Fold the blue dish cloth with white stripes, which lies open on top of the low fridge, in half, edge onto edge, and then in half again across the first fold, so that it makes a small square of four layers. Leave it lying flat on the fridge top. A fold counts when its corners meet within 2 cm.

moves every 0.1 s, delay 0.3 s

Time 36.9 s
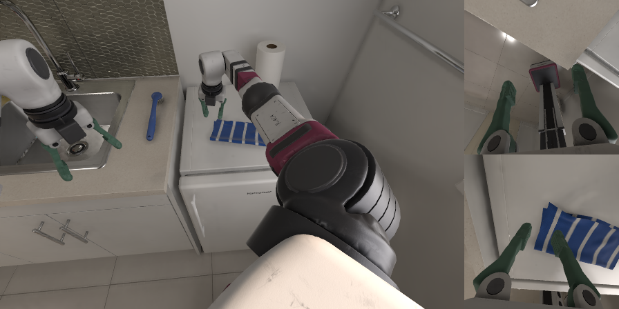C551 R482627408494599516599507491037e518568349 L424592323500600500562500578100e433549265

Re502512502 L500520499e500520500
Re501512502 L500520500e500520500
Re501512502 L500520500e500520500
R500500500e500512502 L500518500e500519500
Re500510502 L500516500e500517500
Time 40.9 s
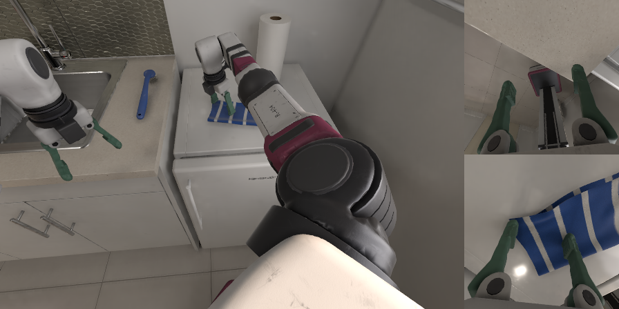C550 R491620410515598514570500429080e515562351 L424591324500600500562500578100e433550265

R504504497
R503504498500500500509
R503504498
R503503498
hold
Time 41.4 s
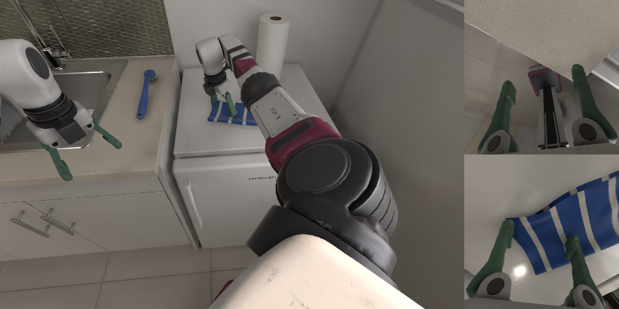C550 R492620409515598515570500429094e517564351 L424591324500600500562500578100e433550265

hold
R501501500500500501500
R501498500501500501490
R500491501500500500490
R499486502499500499490
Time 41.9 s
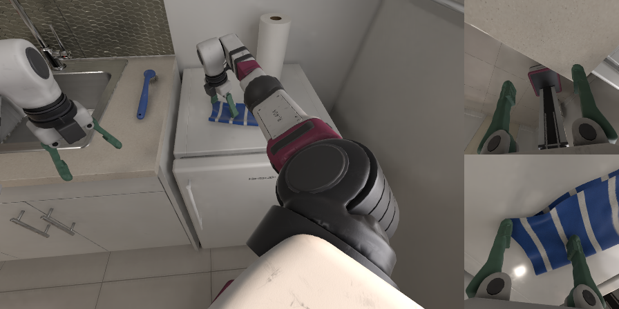C550 R493620408515598515570500429097e519566351 L424591324500600500562500578100e433550265

R498489501499500499500
R499496499500500499497
R500499499
hold
hold
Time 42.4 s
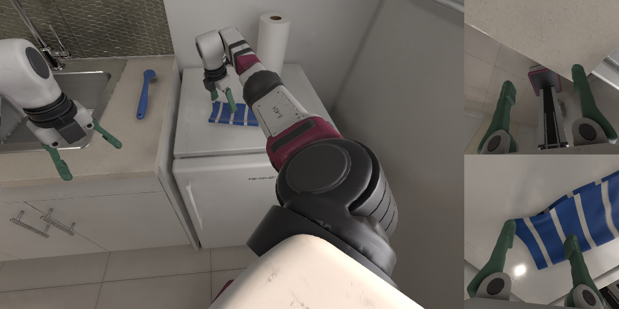C551 R492616409515598514570499429087e518563351 L424591323500600500562500578100e433550265

hold
hold
hold
hold
R501497498498506504485
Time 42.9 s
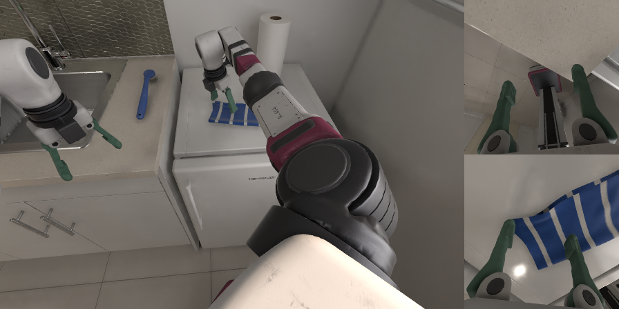C551 R492616408516598514570499429090e518564351 L424591323500600500562500578100e433550265

R501495496497512507470
R501494495496514508500
R502495495496513509460
R501496495496513509460
R501499495496513508464
R502500495497513508500
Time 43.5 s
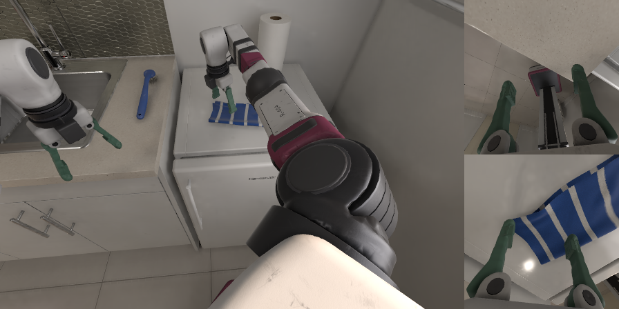C551 R493614407509599508559501419088e520562351 L424592323500600500562500578100e433550265

R502502495497514508500
R501503495496514508500
R501504495496513509500
R501506495496513509500
R501507495497512508500
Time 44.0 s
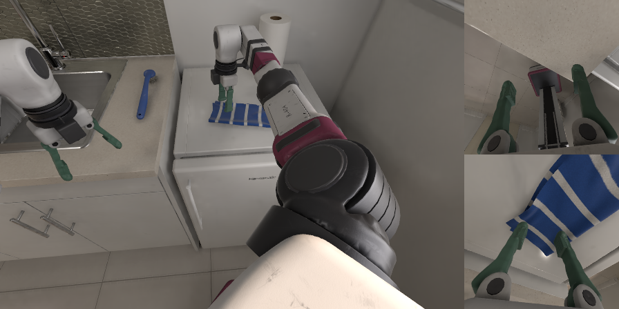C551 R494613404494600501536503407046e526563352 L424592323500600500562500578100e433550265

R501511497498507505500
R501513498
R499509495500500500500
R498503489
R498502483
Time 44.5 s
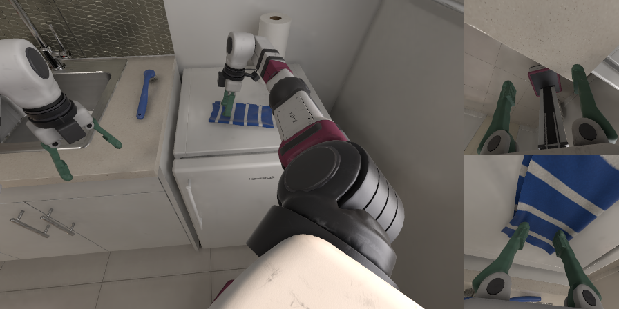C551 R494617402480598497515500401045e533567351 L424591323500600500562500578100e432550265

R498502481
R498502483
R498500487
R497493494
R493486500499500500508
